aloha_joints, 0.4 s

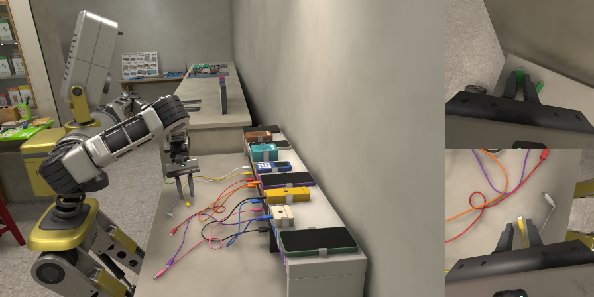R joints 113 -11 -117 98 109 -77 172, 329 29 43, 9 -33 -94, -97 -26 0, 28. L joints 114 87 -134 131 60 -98 144, 278 438 17, -6 49 -87, 99 12 0, 15. Torso joints 329. Base. Camera 393 -988 610, 7 93 -37, 99 -10 -6
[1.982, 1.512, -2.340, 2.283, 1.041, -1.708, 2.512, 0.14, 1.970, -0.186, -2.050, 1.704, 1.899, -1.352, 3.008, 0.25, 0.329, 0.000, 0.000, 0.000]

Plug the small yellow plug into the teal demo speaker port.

[1.981, 1.510, -2.341, 2.283, 1.040, -1.707, 2.514, 0.00, 1.966, -0.247, -2.136, 1.677, 1.920, -1.261, 3.016, 0.25, 0.330, 0.000, 0.000, 0.000]
